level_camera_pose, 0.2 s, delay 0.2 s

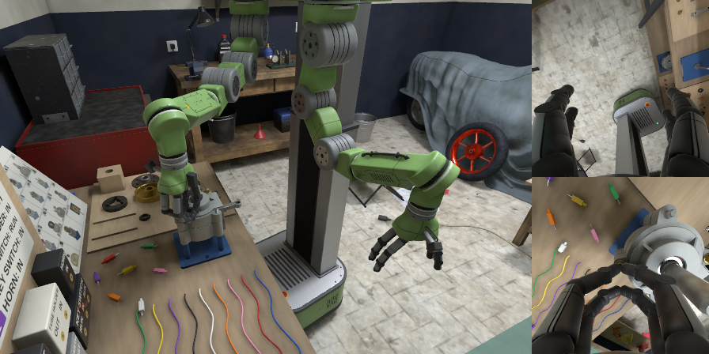R -207 483 602, 0 100 0, 42 0 91, 0, tips 19 -6 145, 18 8 145, -18 6 145, -18 -6 144. L 340 575 536, 0 100 0, -100 0 -3, 126, tips 18 74 147, 18 -74 147, -18 -74 147, -18 74 147. Base. Camera 645, 0 52 85, 100 1 0
R448621400500600500542500591000t500500500i500500500m500500500r500500500 L585644384500600500400500497126t500500500i500500500m500500500r500500500 B500500500

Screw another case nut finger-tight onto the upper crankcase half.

R447621399500600500575499566000t500505498i500493497m500494497r500506498
